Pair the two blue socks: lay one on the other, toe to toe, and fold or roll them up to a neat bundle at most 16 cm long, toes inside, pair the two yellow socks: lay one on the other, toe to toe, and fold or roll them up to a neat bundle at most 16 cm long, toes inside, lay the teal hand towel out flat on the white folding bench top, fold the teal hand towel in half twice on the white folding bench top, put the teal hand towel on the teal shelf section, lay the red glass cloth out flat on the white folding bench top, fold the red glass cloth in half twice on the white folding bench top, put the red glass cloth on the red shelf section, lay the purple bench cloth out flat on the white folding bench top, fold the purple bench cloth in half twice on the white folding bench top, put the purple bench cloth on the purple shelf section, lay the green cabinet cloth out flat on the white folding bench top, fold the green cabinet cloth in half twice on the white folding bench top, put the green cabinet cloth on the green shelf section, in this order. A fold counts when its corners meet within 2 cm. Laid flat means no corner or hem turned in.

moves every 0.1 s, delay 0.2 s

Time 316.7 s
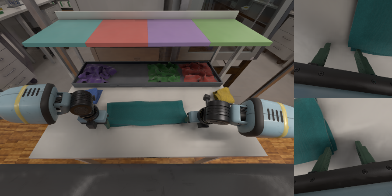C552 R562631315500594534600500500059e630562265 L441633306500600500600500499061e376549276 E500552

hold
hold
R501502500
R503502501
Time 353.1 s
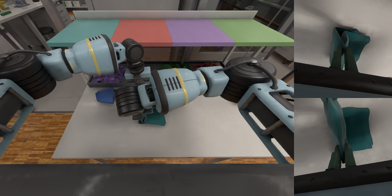C552 R494608315514590542599486497010e564548302 L493604342515599494599485497009e423544302 E500552

R485514500500500498500e481505498 L485515500
R486514500500500498500 L486514500500500498500e487505496
R486515500500500497500 L486515500500501497500
R486516499500500497500 L485515501500500497500
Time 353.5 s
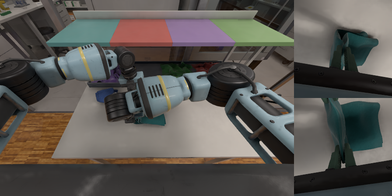C552 R487614315517589542598483497010e554551301 L487611342518598494598482497009e416548300 E500552

R485516499500500497500 L485516500500500497500
R486515500500500497500 L486515500500500497500
R487515500 L486515500500500497500
R488514500500500498500 L487514500
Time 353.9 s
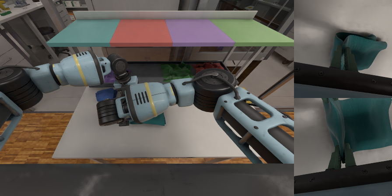C552 R481621315521588542598479497010e546555300 L480618343522597494597478496009e410552298 E500552

R490512500500500498500 L489512500500500498500
R491510500500500498500 L492510500500500498500
R494507500 L494508500
R496505500 L496505501500500499500
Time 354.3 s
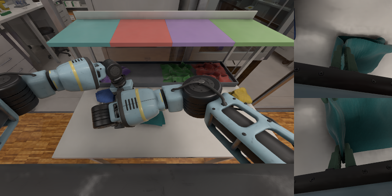C552 R476627315523588542597476497010e538559297 L475623343525597494597475496009e405555295 E500552

R498504500500500500500 L498503501
hold
hold
L500500500
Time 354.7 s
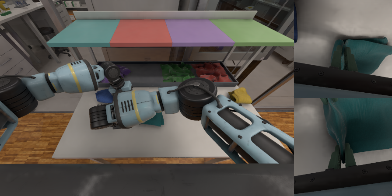C552 R475628316525587542597474496010e535560296 L474625343526596494596474496009e404557295 E500552

R499503500499499501509 L500500500500500500515
R498503500 L498500500
R497503500499499501514 L496501501500500500510
R496502499500500501506 L494502501
R494500500500500501500 L493502500500500500509
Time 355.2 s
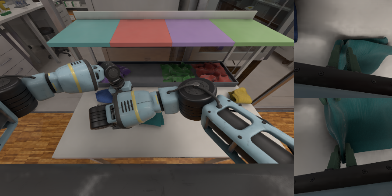C552 R474628316524587542597474497012e535560296 L473625343526596494596474496024e403557295 E500552

R493499500500499501505 L492502500
R492500500499499501515 L492501500500500500506
R492499500500500502500 L492501500500500501500
R491498500500500502506 L493500500500500501506
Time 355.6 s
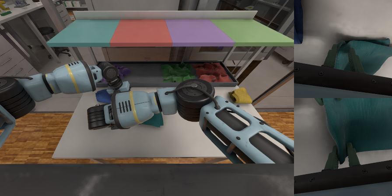C552 R472629315523588542597475498027e534561295 L471626343526596494596474496029e402557294 E500552

R490497500500500503500 L493499500500500502500e497494500
R490496500500500504505e498496500 L492498500500500502506
R492494500500500505500e501494502 L491497500500500503500
R495492500500500505500 L491495500500500503500
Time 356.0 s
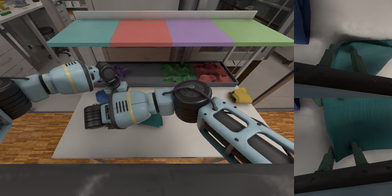C552 R468628315520588542598478498040e532561294 L467626343524597494597475496040e400556293 E500552

R501488499500500505500 L490490499500500504500
R506482498500500506503 L489481499500500506500
R512476497500500507500 L488472498500500507500
R515473497500500507500 L488468496500500507504
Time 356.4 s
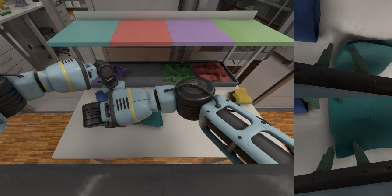C552 R466624315514590542599486498045e534558295 L463623342520598494598480496046e399553292 E500552

R514476497500500505500 L490470497500500505500
R510483497500500503500 L493478498500500504500
R505492499 L496489499
R501498500500500501504
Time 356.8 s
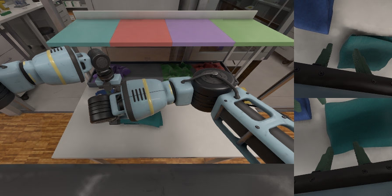C552 R471614314505590542600495498048e544554300 L458611341511599495599489496050e396546292 E500552

L500500500
R500500500
hold
hold
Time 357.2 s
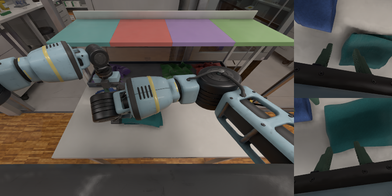C552 R473611313503591542600497498052e547553300 L458608341509599494600491496050e396545292 E500552

R505499499e504495501
R512497498500500500504
R522494497
R530493495499501501500
R538491494
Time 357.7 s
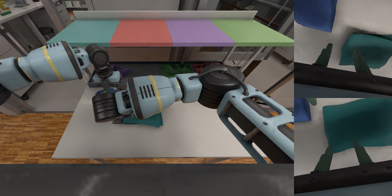C552 R475611313503590543600497498056e549552301 L458608341509599495600491496050e396545292 E500552

R544491494500501501500e544493502
R547491494500500501500e548491500
R548491494500500501505e550492496
R548491495e550494493
